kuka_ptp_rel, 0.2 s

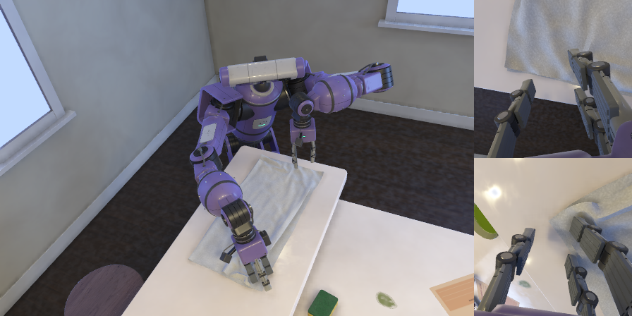R joints 114 55 -59 37 -94 83 97, 843 -296 32, 33 15 -93, -94 3 -33, 50. L joints 137 64 -78 122 -66 91 65, 436 36 68, 4 3 -100, -38 -92 -4, 51. Torso joints 414. Camera 1471 -482 1111, -73 18 -66, 32 94 -10

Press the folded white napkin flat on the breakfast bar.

R: PTP_REL {A1 -0.09, A2 0.07, A3 0.00, A4 0.25, A5 0.00, A6 -0.02, A7 0.15}
L: PTP_REL {A1 -1.84, A2 1.31, A3 -0.74, A4 -2.90, A5 -2.26, A6 0.79, A7 -1.44}
